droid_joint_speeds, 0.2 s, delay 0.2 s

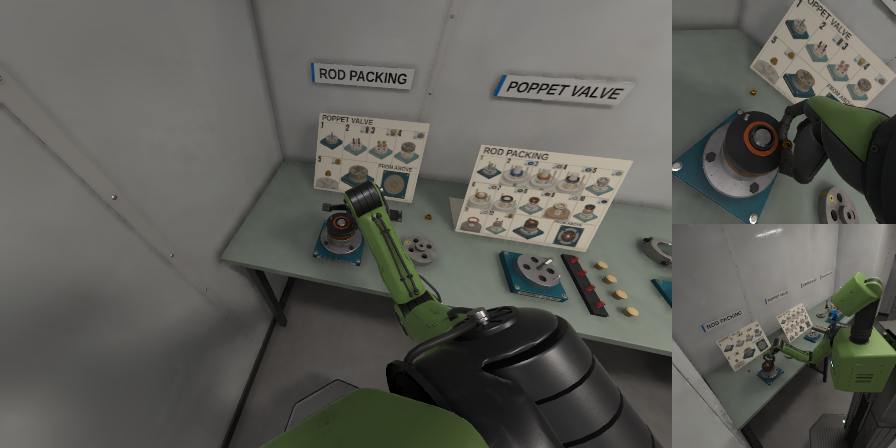R joints 18 19 116 -102 31, 523 -289 108, 1 0 -100, 85 -52 0, 1, tips 11 34 107, 26 56 108, 7 44 72, -10 41 64. Torso joints 735. Base. Head -26 49. Camera 119 -34 638, 60 -29 -75, -44 -90 0

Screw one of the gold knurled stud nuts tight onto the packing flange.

[-0.01, 0.01, 0.03, -0.01, 0.01, 1.00, 0.008, 0.000, -0.001, -0.006, 0.002, 0.002, 0.000, 0.000, 0.000, 0.000, 0.000, 0.000, 0.000, 0.000, 0.000, 0.00, 0.00, 0.00]
